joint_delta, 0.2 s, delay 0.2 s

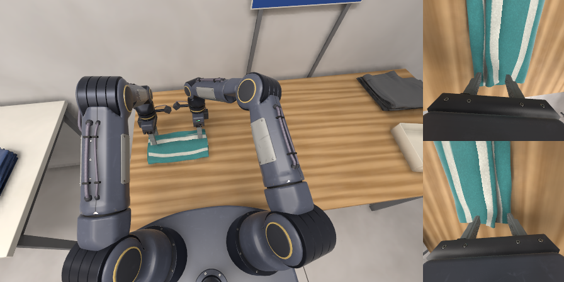R joints -9 75 12 56 -29 70 -56, 554 -24 51, -23 0 -97, 97 -3 -23, 61. L joints -14 67 -27 69 5 60 -93, 545 184 51, -22 1 -97, -97 3 22, 54. Torso joints 580. Base. Head -8 58. Camera 43 -9 779, 52 -7 -85, -14 -99 0

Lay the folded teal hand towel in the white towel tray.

R485449473603457365553525 L485456501589499360496532
